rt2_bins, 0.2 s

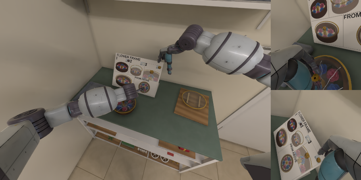R 694 -296 313, 0 0 -100, 98 19 0, 83, tips 21 -14 152, 22 125 154, 8 54 93. L 631 -3 66, 0 1 -100, -87 -48 0, 18, tips 21 -39 152, 34 -76 155, 9 -78 154. Base. Head -9 48. Camera 127 -12 732, 67 -11 -74, -16 -99 0

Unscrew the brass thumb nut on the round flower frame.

0 128 128 128 128 128 128 76 128 128 128 128 128 128 128 128 128 128 128 128 128 128 128 208 127 133 129 129 124 129 128 124 128 128 128 128 128 128
